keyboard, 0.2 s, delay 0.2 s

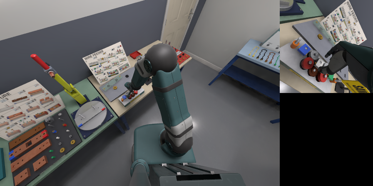R -88 707 482, 12 99 11, -68 0 73, 26, tips 15 19 124, 15 75 125, 6 44 74. Base. Head -2 57. Camera 804, 0 84 54, 100 0 0

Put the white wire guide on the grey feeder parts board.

> x2 thumb 1 4 -1 index 1 -3 -1
